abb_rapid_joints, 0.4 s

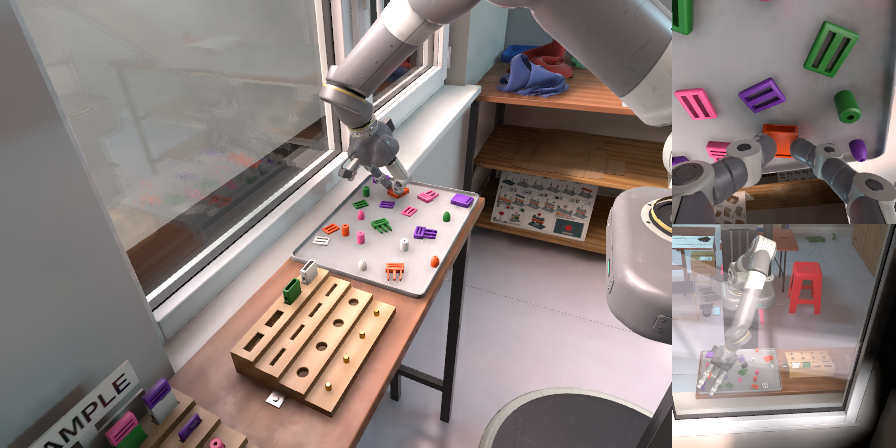R joints -19 44 -34 95 -19 63 0, 592 -164 38, -17 -39 -91, 91 -41 0, 11, tips 0 -19 176, 30 115 165, 0 15 178, -30 112 167. Torso joints 730. Camera 271 692 552, 40 -72 -56, -90 -44 -8
MoveAbsJ [-19.1,43.8,-34.1,95.3,-18.5,62.6,-0.2], vmax, fine, tool0;
g_MoveTo 10.7;
Set_thumb [0.0,-18.7,175.8];
Set_index [30.3,114.8,165.4];
Set_middle [0.0,15.3,177.9];
Set_ring [-30.3,112.3,167.2];
Set_torso [730.4];

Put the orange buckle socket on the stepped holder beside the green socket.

MoveAbsJ [-20.7,39.0,-35.4,96.0,-19.7,66.1,-0.2], vmax, fine, tool0;
g_MoveTo 0.0;
Set_thumb [0.0,-15.9,174.7];
Set_index [30.3,112.4,166.2];
Set_middle [0.0,10.9,176.1];
Set_ring [-30.3,116.9,163.4];
